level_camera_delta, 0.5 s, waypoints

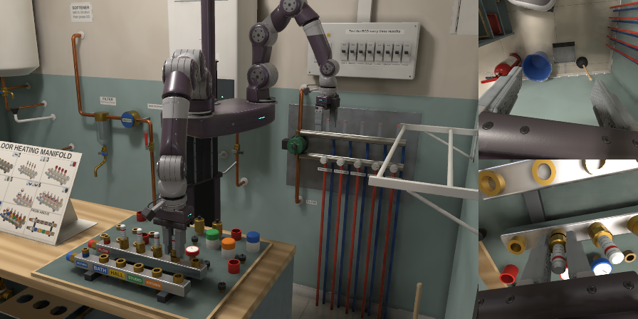R -167 551 1050, 0 100 0, -91 0 41, 24. L 340 351 1690, 0 100 0, 65 0 76, 94. Base. Camera 1505, 0 28 96, 100 0 0

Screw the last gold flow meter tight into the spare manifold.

R500500500500509500476 L500500500500500500500 B500499500
